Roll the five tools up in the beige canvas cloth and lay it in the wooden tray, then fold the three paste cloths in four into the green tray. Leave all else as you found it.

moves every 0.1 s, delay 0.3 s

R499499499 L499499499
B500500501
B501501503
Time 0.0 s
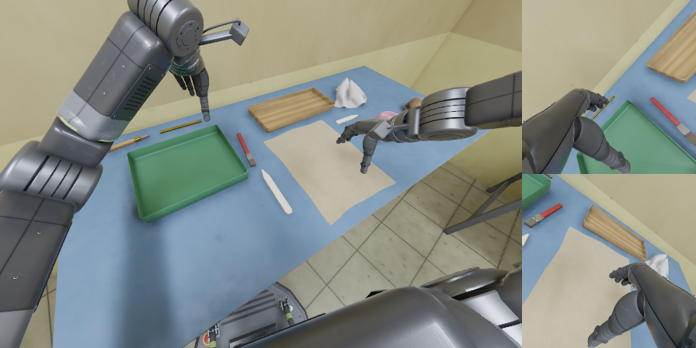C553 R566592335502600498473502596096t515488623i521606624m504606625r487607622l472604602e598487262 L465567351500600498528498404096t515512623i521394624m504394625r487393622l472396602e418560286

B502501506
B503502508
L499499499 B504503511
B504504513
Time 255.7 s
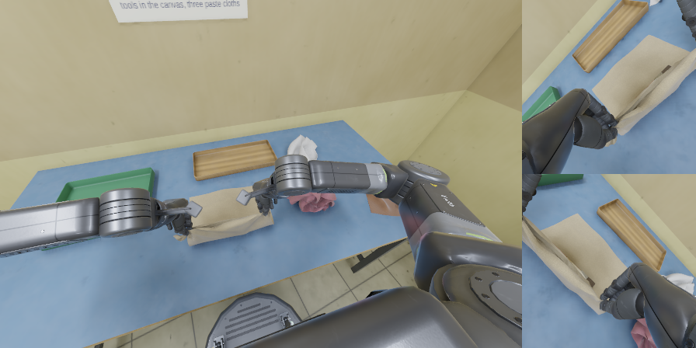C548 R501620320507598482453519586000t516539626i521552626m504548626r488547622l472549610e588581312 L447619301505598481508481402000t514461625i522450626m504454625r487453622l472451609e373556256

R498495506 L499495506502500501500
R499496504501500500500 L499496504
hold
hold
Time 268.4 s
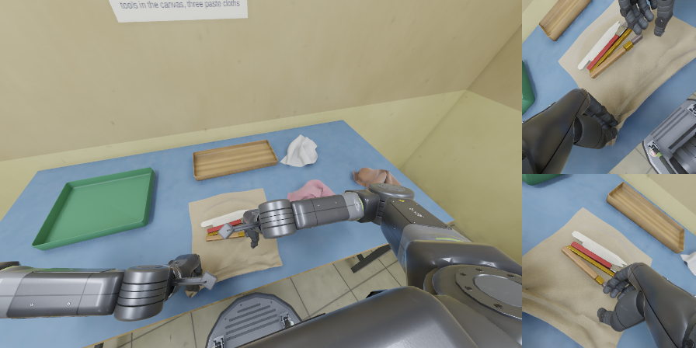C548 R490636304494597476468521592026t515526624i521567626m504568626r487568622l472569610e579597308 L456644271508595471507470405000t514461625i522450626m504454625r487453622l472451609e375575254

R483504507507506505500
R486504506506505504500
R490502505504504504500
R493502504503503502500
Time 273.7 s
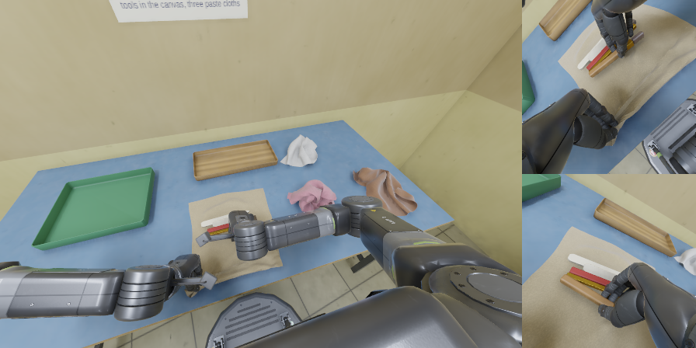C548 R476644311483598496484501599010t516532625i521558627m504557625r488555622l473553610e566606305 L456644271508595471507470405000t514461625i522450626m504454625r487453622l472451609e375575254

R500495502503498501500
R500496502502499501500
R500497501502499501500
R500498501
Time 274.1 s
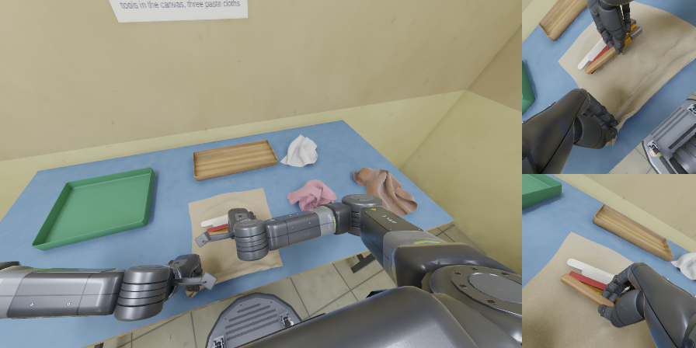C548 R476641312482598499481498598010t516532625i521558626m504557625r487555622l473553610e566605306 L456644271508595471507470405000t514461625i522450626m504454625r487453622l472451609e375575254

hold
hold
hold
R500499501501499500500
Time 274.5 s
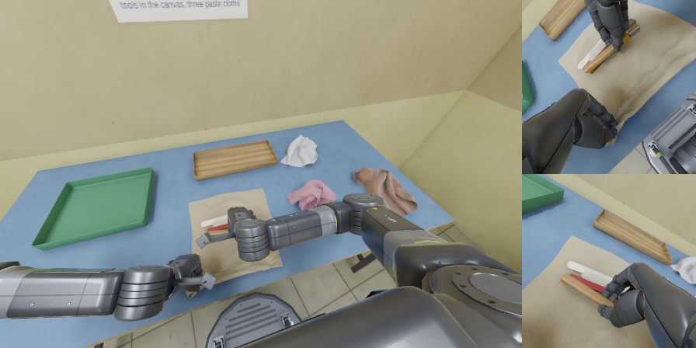C548 R476641312481598501480495598010t516532625i521558626m504557625r487555622l473553610e567605306 L456644271508595471507470405000t514461625i522450626m504454625r487453622l472451609e375575254

R499499503502498500500
R499498504503498500500
R499498505503497501500
R499498506504496501500
R498499506504496501500
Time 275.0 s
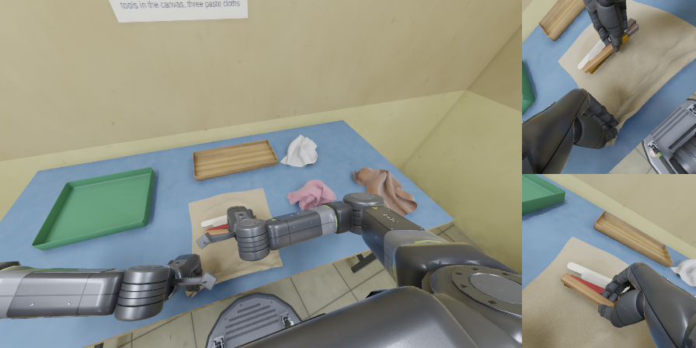C548 R475640313481598503478493597010t516532625i521558626m504557625r487555622l473553610e567604306 L456644271508595471507470405000t514461625i522450626m504454625r487453622l472451609e375575254

R498499506504497501500e501494504
R498499506504497501500e502494504
R498499507504497500500e503495503
R499500506503496500500e503498501
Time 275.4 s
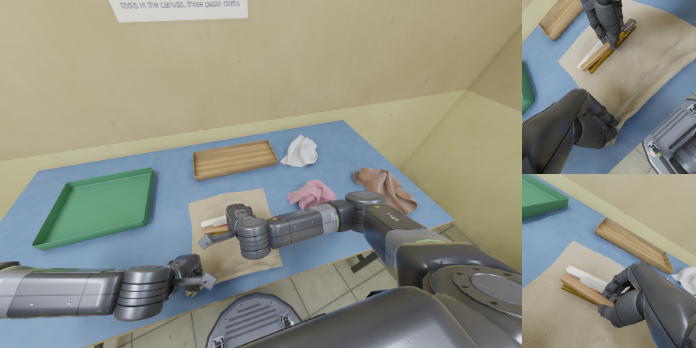C548 R474640316480598506474489596010t516532625i521558626m504557625r487555622l473553610e568603307 L456644271508595471507470405000t514461625i522450626m504454625r487453622l472451609e375575254

R499502506504496501500e504498500
R499503506504497501500
R498503506504497501500
R499503505503498501500t500522492m500496498
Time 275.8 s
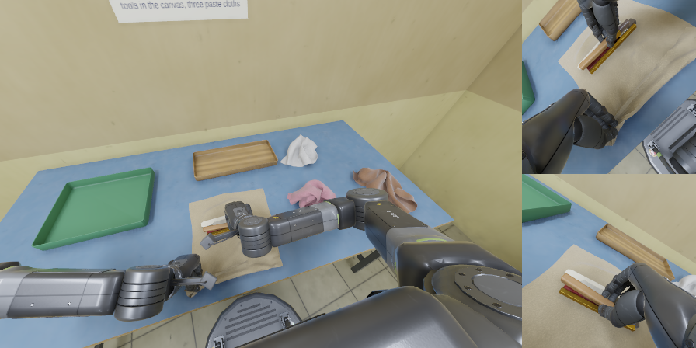C548 R474640318479597510470484594010t516532625i521558626m504557625r487555622l473553610e569602308 L456645271508595471507470405000t514461625i522450626m504454625r487453622l472451609e375575254

R499503503502498501500
R500502501502499500500
hold
hold
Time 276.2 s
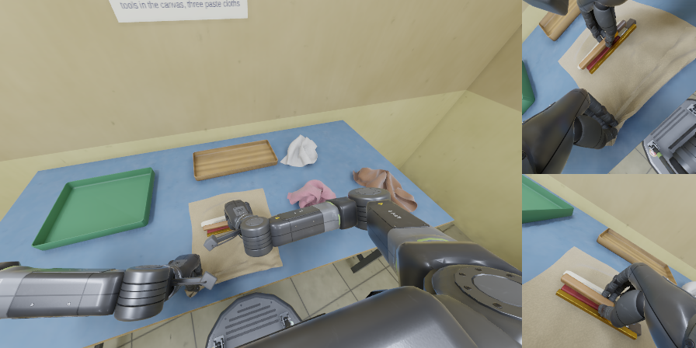C548 R473642321478596514467479592010t516532625i521558626m504558625r487555622l473553610e570601308 L456645271508595471507470405000t514461625i522450626m504454625r487453622l472451609e375575254

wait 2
R500500500
R500501500
R500501500
R500500500
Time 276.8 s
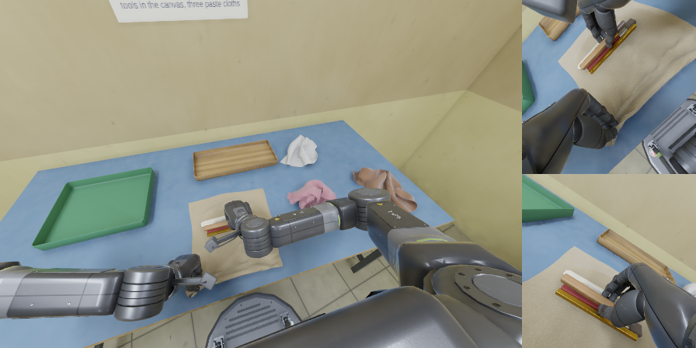C548 R472642321478596515466478591010t516533625i521558626m504558625r487555622l473553610e570602308 L456645271508595471507470405000t514461625i522450626m504454625r487453622l472451609e375575254

R500500501
hold
hold
hold
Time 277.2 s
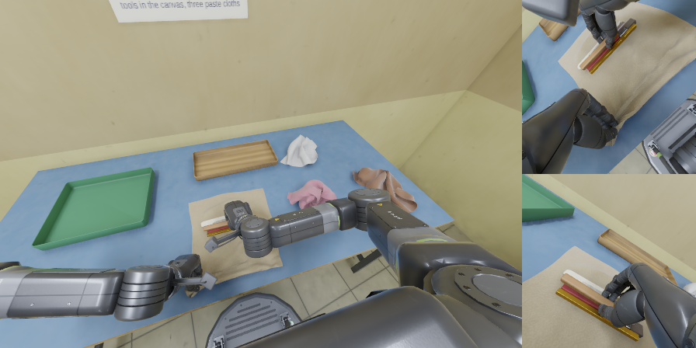C548 R472643321478596515466478591010t516533625i521558626m504558625r487555622l473553610e570602307 L456645271508595471507470405000t514461625i522450626m504454625r487453622l472451609e375575254

Rt500511497i500493498m500498499r500499500 Lt502491497i499506498m500499500r500498500l500498500
Rt501500500i500499500m500499500r500499500 Lt501500499i500497500m500492501r499490501l499493501
Rt500499500i500501500m500501500r500501500l500501500 Lt501509500i500487501m499480503r500485500l499485501
Rt500499500i500502500m500502500r500502500l500502500 Lt501512500i499487500m500485501r500485500l500484500
Rt500499500m500503500r500503500l500503500 Lt500512500i499484499m500488499r501491499
Rt500498500i500503500m500503500r500503500l500504500 Lt500506500i500491499m500494499r500492499l501494499
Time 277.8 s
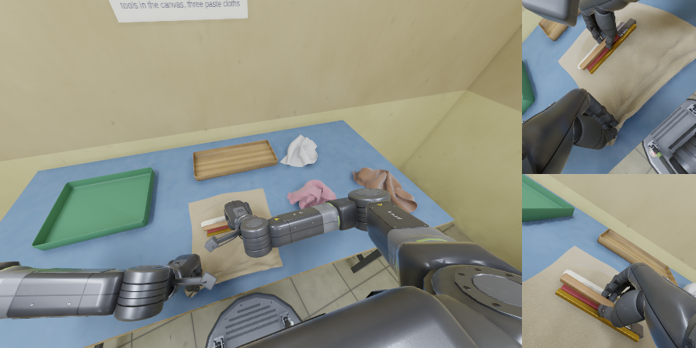C548 R472643322478596515466477591013t516531625i521559626m504558625r487556622l473553610e570602308 L456645271508595471507470405001t515463624i521447626m504446626r487445622l471444610e375575254

Rt499493499i500508499m500507500r500508499l501508500 Ll501495500
Rt499495499i500507499r500509499l500513500
Rt499498499i500505499m500505500r500508500l499511500 Ll500498500
Ri500501500l500507500
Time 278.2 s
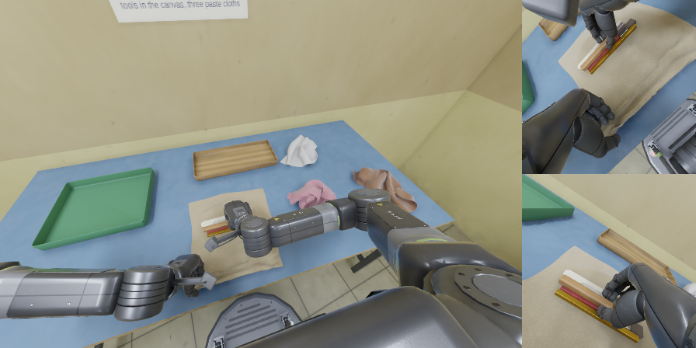C548 R472643322478596515466478591017t516529625i521562626m504561625r487559622l473557610e570602308 L456645271508595471507470405025t515474624i521433626m504434625r487434621l472433609e375575254

Rt500501500l500503499
hold
hold
R501493500498498499500t500497501i500503500m500504501r500504500l500504500 L499493502497501499500t500503500i500497500m500496500r500497500l500496500
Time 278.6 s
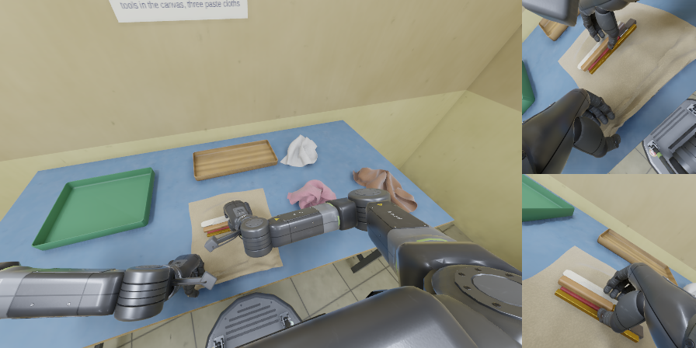C548 R472643322478596515466477591026t515526624i521568626m504567625r487568622l473569609e570602308 L456645271508595471507470405026t515474624i521432626m504433626r487432621l472430609e375575254

R501486500496496498500 L498487505495501498500
R502480503496493497500t500497500r500503500 L496483511495503498500t500503500
R504481505496490495500m500501500 L495484514496505498500
R505484508497488495500 L494485519500508498500
R506490509498487494500 L494488520503510498500
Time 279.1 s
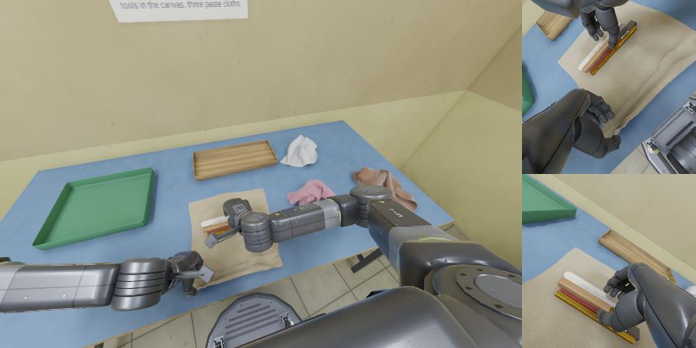C548 R473639322479597511461482590032t515523625i521570626m504570626r487571622l473573609e571598310 L455641273509593466505465406032t515476624i521430626m504429626r487429621l472427609e374571254

R507494511498487494500e512477509 L492491520506511498500
R508495512499487494500e512476509 L491492519507512499500
R508495512499487495500 L491493520508512499500
R508496511499487495500 L492493520508512499500e495489492
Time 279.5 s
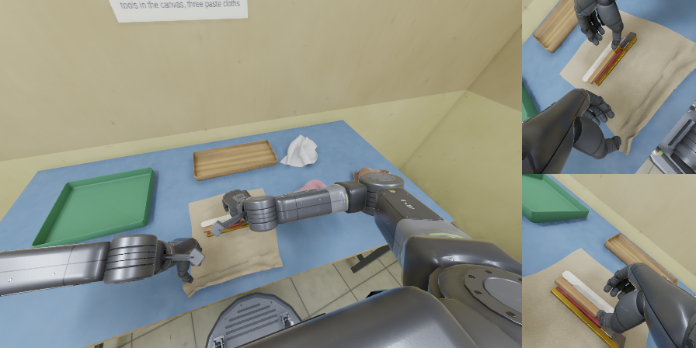C548 R475635325486599504445489583033t515523624i521571626m504571626r487572622l473573609e575590313 L452636280508594467492467406033t515477624i521430626m504429626r487429621l472426609e371565251

R508495512500487494500 L492493520508512498500
R507496511500487494500 L492494520507512498500
R507496511500487494500 L492494520507512498500
R507497511499487495500 L493495521507512499500
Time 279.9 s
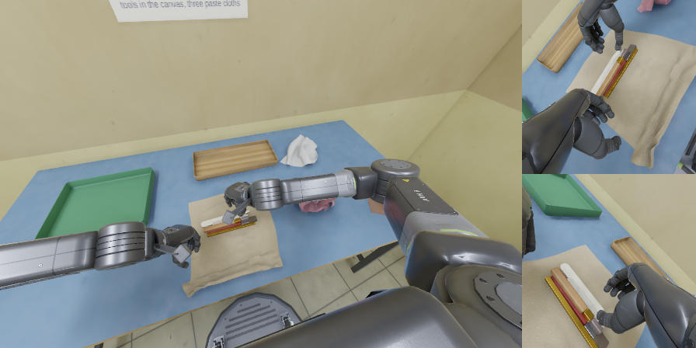C548 R478633329493600501431494572033t515523624i521571626m504571626r487572622l473573609e579582316 L448634289504597476476478406033t515477624i521430626m504429626r487429621l472426609e369560248

R508498512499487495500 L494496521506512499500
R508499512499487497500 L495499521505513499500
R508499512500486498500 L495500521504513499500
R508500512500486499500 L495501522503513500500
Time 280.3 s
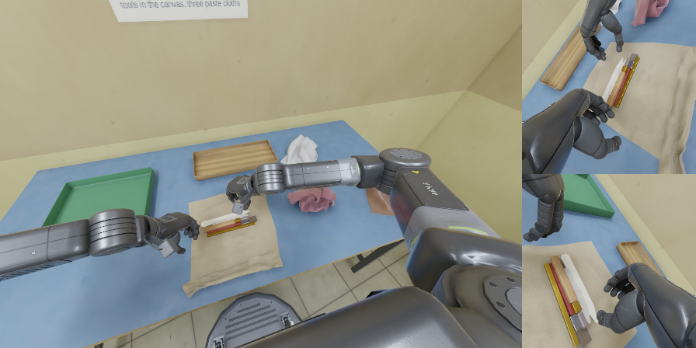C548 R480632333500600500420500560033t515523624i521571626m504571626r487572622l473573609e581577317 L445632296503599483461486409033t515477624i521430626m504429626r487429621l472426609e368559246

R508501512500486500500 L496501523503513500500e505490513
R508502512500486500500 L496501524503514500500
R508502514500485500500e503490501 L495501525504514500500
R508501514500485500500e501491501 L495501525504514500500
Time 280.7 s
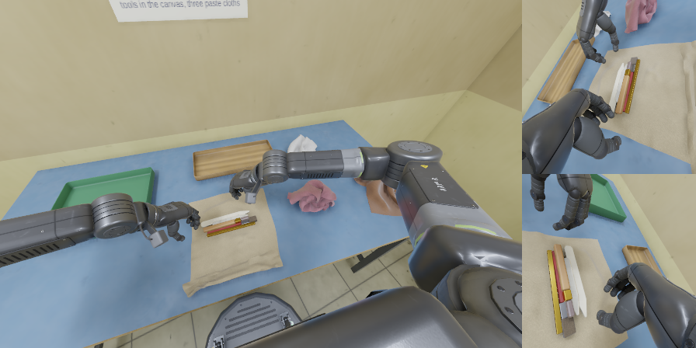C548 R483633338503600500409503541033t515523624i521571626m504571626r487572622l473573609e583571318 L443633307501599488444491418033t515477624i521430626m504429626r487429621l472426609e369556249

R508502515500486500500e500494501 L495502524504514500500
R509502514501486500500e500499500 L495502523503514500500
R509502514501486500500e498502501 L496502523503514500500
R509502514500485500500e496504501 L496501523503514500500
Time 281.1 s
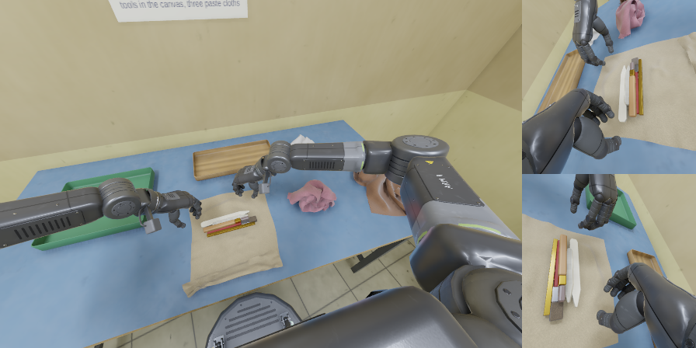C548 R486634344503600500403503523033t515523624i521571626m504571626r487572622l473573609e584568318 L440634317499600492429494430033t515477624i521430626m504429626r487429621l472426609e372554255

R508503513500485500500 L495502523503514500500
R507503513500485501500 L495503524503514500500
R507506512500486501500 L495507524503514500500
R507509512500486500500 L496510522502514500500
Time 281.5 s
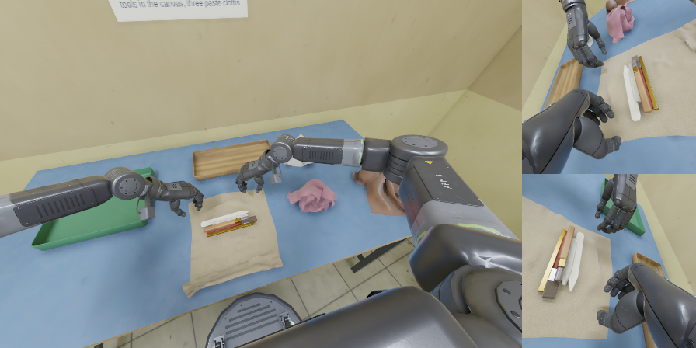C548 R489635349503600501400502503033t515523624i521571626m504571626r487572622l473573609e583569318 L438635327498600496417497444033t515477624i521430626m504429626r487429621l472426609e375558259

R507511511500487500500 L496511520501512500500
R505510509501489500500 L496511517501510500500
R504509506501492500500 L497508513501508500500
R503506503501494500500 L498506508500506500500
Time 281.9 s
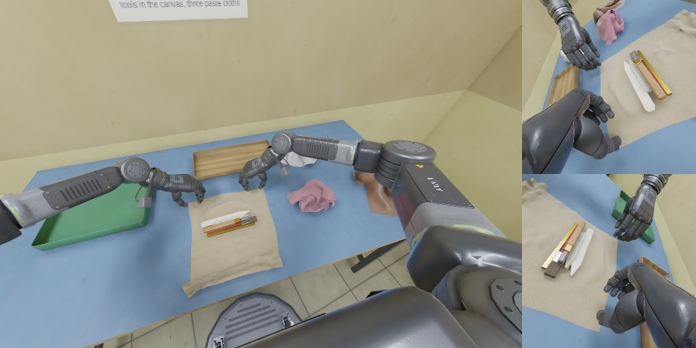C548 R492638353502600501401502486033t515523624i521571626m504571626r487572622l473573609e580572318 L436638335498600499409498459033t515477624i521430626m504429626r487429621l472426609e379564264

R502503501 L499502504500503500500
L500500501
hold
hold
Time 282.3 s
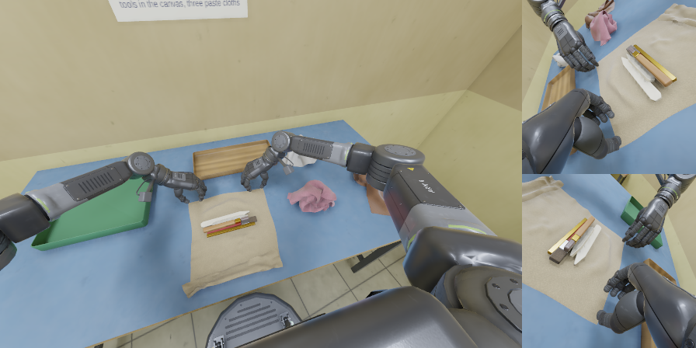C548 R493642356501600502403502476033t515523624i521571626m504571626r487572622l473573609e577576318 L435642340499600499405498468033t515477624i521430626m504429626r487429621l472426609e385569269

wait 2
R500500499 L500501499
R500502499 L500503499
R500505499 L501505499
R500506499 L501506499
R500507499 L501507499
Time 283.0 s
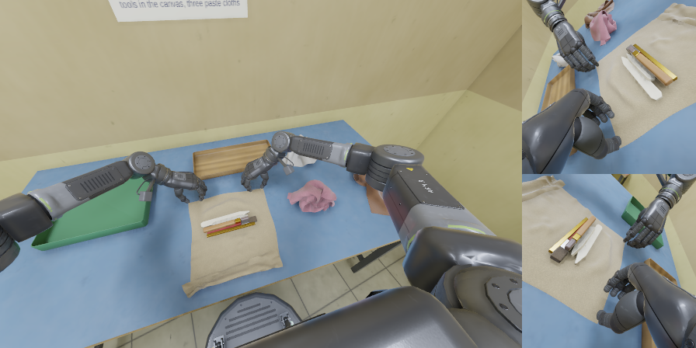C548 R493642356501600502403502476033t515523624i521571626m504571626r487572622l473573609e576576318 L435642341499600499405498468033t515477624i521430626m504429626r487429621l472426609e385570269

R500507499 L500507498
R500506498 L501506499
R501505498 L501505499
L501503499e502499502
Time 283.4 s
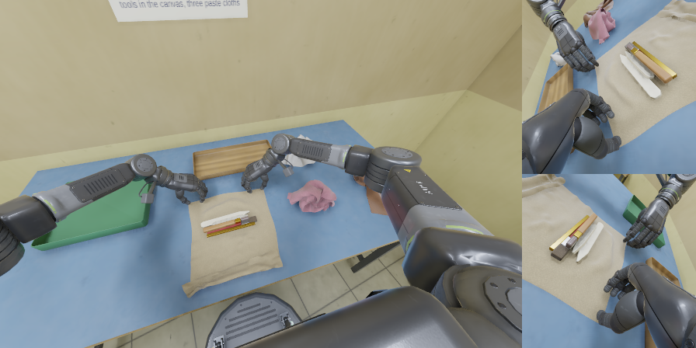C548 R493645356501600502403502476033t515523624i521571626m504571626r487572622l473573609e576577318 L435645341499600499405498468033t515477624i521430626m504429626r487429621l472426609e386571269

R501501499 L500502498
hold
R500501499
L500500499
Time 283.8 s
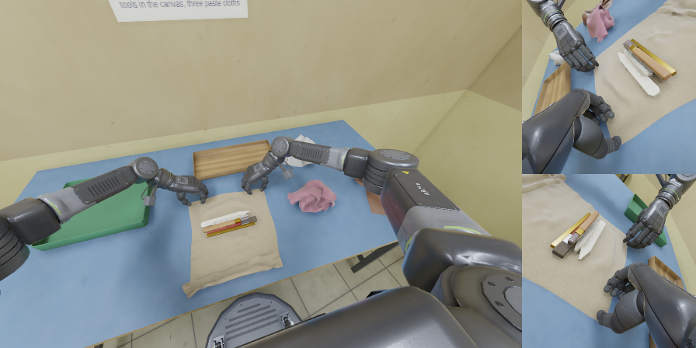C548 R493647356501600502403502476033t515523624i521571626m504571626r487572622l473573609e576578318 L435647341499600499405498468033t515477624i521430626m504429625r487429621l472426609e386572270

hold
Rm500501500
R500501499t500505500i500494500m500495500r500494500l500495500 L501500499t500495500i500506500m500505500r500504500l500505500
R499501499 L502500500
R498501498i500494500m500495500r500494500l500495500 L503500500t500495500i500506500m500505500r500504500
R497501498t500504500i500493499m500494499r500494500l500495500 L504500501t500495500i500507500m500505500r500504500l500505500
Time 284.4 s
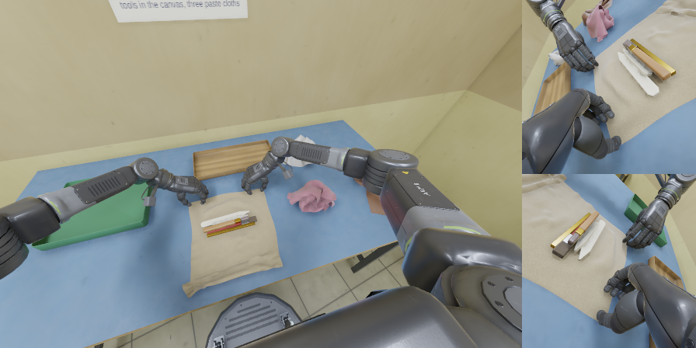C548 R493647356501600502403502476032t515523624i521570626m504570625r487571622l473572609e575578318 L435647341499600499405499468031t515476624i521430626m504430625r487430621l472427609e386572270

R497501497500500499500t500504500i500493499m500494499r500494500l500495500 L505500501t500496500i500507500m500505500r500504500l500505500
R496501497i500494500m500495500r500494500l500495500 L505500501t500496500i500507500m500505500r500504500l500506500
R496501497t500504500i500495500m500496500r500494500l500495500 L504500501t500496500i500507500m500505500r500504500l500506500
R495501497t500504500i500496500m500496500r500494500l500495500 L504500501t500496500i500507500m500505500r500504500l500506500
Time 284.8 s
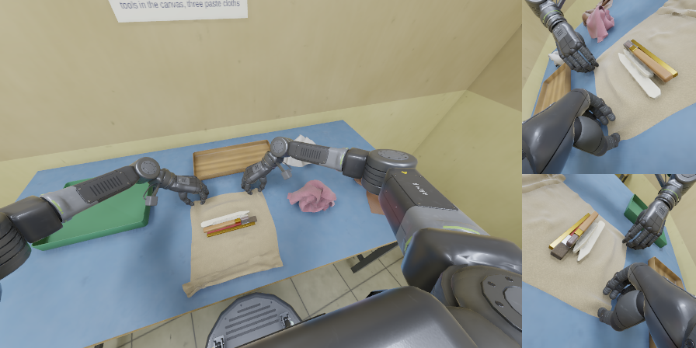C548 R492647355501600502403502476019t515528624i521562625m504563625r487562622l472565609e575578318 L437647341499600499405499468018t515470624i521438626m504436625r487435621l472434609e387572271

Rt500505500i500495500m500495500r500494500l500495500 L504500500t500496500i500507500m500505500r500504500l500506500
R497501498t500505500i500495500m500496500r500494499l500495500e497498502 L503501500t500495500i500507499m500505500r500504500l501506500
Rt500505500i500495500m500495500r500494499l500495500 L502501499t500495500i500507498m500505500r500504500l501506500
R499501498t500505500i500494500m500495500r500494500l500495500 Lt500495500m500505500r500504500l500506500
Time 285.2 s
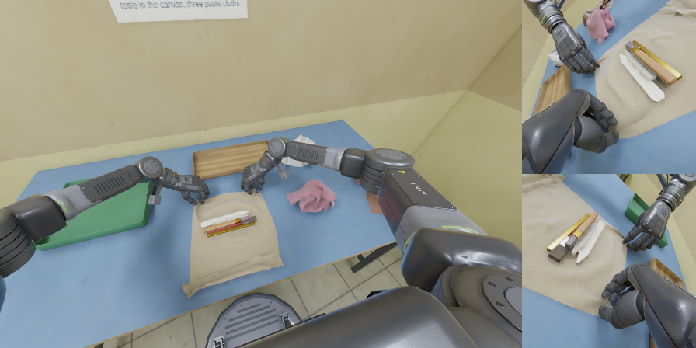C548 R490647355502600502403502476010t515532624i521556625m504557625r487555622l472559609e573578319 L439647342499600499405498468006t515466624i521447626m504443625r487440621l472441609e388572272

Rt500505500i500495499m500495500l500495500 Lt500494500m500505500r500504500l500506500
Rt501506500i500495499m500495500l500495500 Lt500493500m500506500r500504500
Rt501506500i500496499m500495500l501496500 Lt500492499r500505500
Rt501504499i500499500m500499500 Lt500491499r500505500
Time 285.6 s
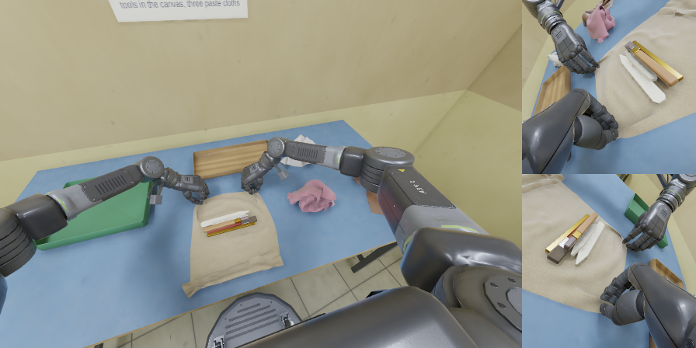C548 R490647355502600502403502476001t514536625i521551626m504552625r487549622l472554609e573577319 L439647342499600499405498468000t515463625i522452625m504448626r487444621l472448610e388572272

Rt501509497i499495498m500497498 Lt501493498i499502500r500506500
Rt502514495i499492497m501496498 Lt501489496i499505498m501503498
Rt502515495 Lt501484495i498509497m501505498
L500501499
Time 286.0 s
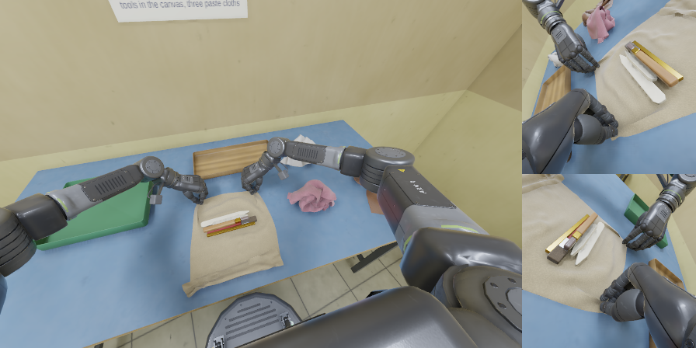C548 R490647355502600502403502476000t514537625i521550626m504550626r487547622l473549609e573577319 L439647342499600499405498468000t515460626i522450626m504451626r487451621l472451610e388572272

hold
hold
hold
R501498498 L499498498
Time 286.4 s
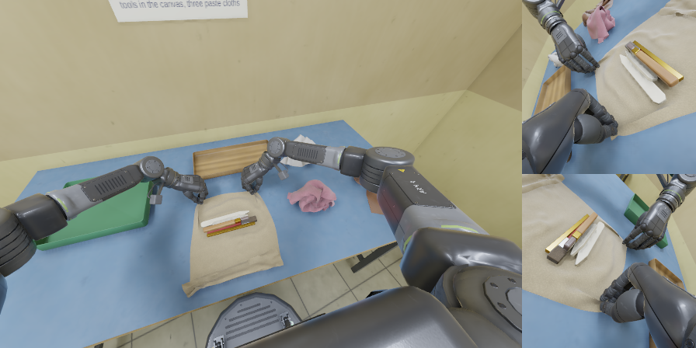C548 R490647355502600502403502476000t515538625i521550625m504549626r487547622l473549609e573577319 L439647342499600499405498468000t514457625i521450626m504452626r487453621l472451610e388572272

R502495497500500500500 L499495497501500500500
R503491497501500501500t501514496 L499490495502500501500
R503488496503500501500 L499487494503500501500
R504486495503500501500 L499485493503500501500
R503486493503500501500 L500486492503500501500m500503498
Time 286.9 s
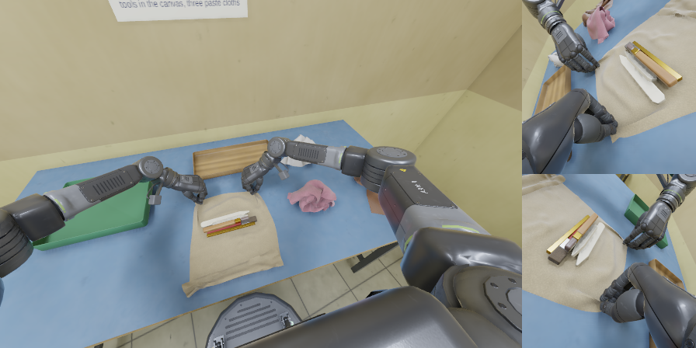C548 R490646354502600502403502476000t515538625i521550625m504549626r487547622l473549609e574577319 L439646341499600500405499468000t513457625i521449626m504454626r487454621l472451610e388571271

R504487493503500501500 L500486491504500501500
R504488492504500501500 L502487490504500501500t501498499i500503499m500498499r500498500l500499500e490488491
R505489491504500501500 L501487489504500501500t501500499i500501500m500496500r500496500l500496500e490487491
R504489490504500501500 L502487489504500501500
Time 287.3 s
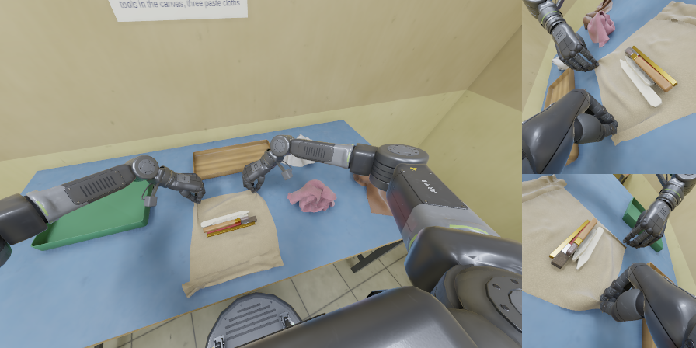C548 R491641352500600507403502476000t515538625i521550626m504549626r487547622l473549609e580574318 L439641338497600505405498468000t514457625i521449626m504453626r487454621l472451610e383567267

R504490491504500501500 L501490489504500501500m500498500
R503491492503500501500 L502491490t501494499i500503499m500500499
R503494494502500501500 L501493493502500500500t501492498i500503499m500501499
R502496496 L501494496
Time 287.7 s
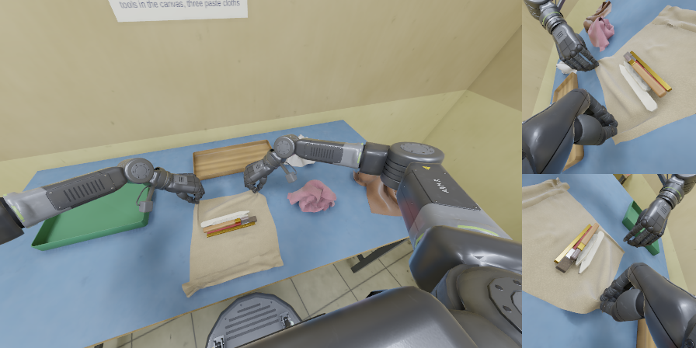C548 R493637349499599513403502476000t515538625i521550626m504549626r487547622l473549609e585572316 L439636335495599510405499468000t514459625i521449626m504450625r487450621l472447610e379563264

R501498498501500500500 L500497498501500500500t501495498i500502499m500501500
hold
hold
Lt502496499i499500500
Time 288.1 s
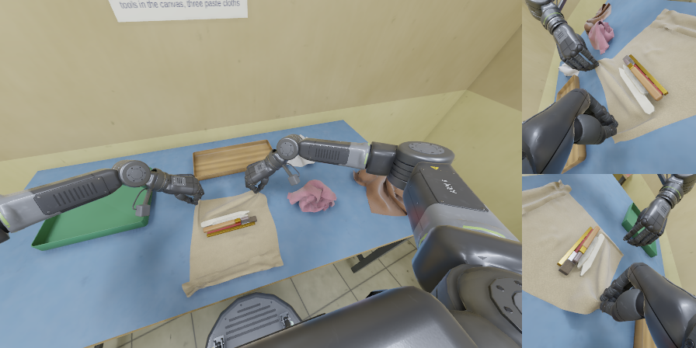C548 R494635348498599515403502476000t515538625i521550626m504549626r487547622l473549609e587571316 L439634333495599512405499468000t514458625i521450626m504450625r487450621l472447610e377561262

hold
Lt502495499
Lt502493498i500502499
R500498499 Li500502499
hold
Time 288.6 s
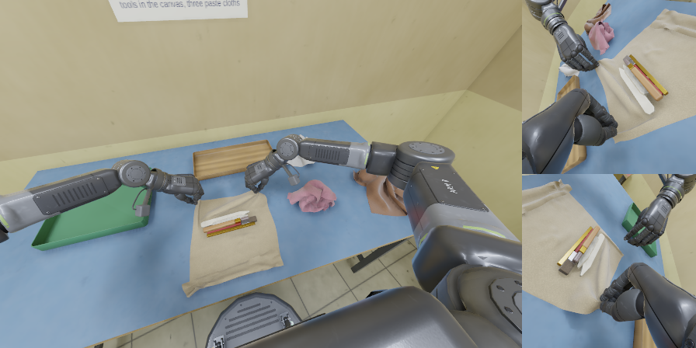C548 R494635348498599515403502476000t515538625i521550626m504549626r487547622l473549609e587571316 L439634333495599513405499468000t514459625i521451625m504450625r487450621l472447610e377561262

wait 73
L501500501499500500500t502496498i500498500m500498500r500497501l499497500
L503501503498500500500t501509500i501484503m500488501r500491501l497488502
L505503507497500500500t502522500i501473501m499476502r499473501l499477501
L505504509497500499500t502524500i501469500m500475501r500470500l501473499
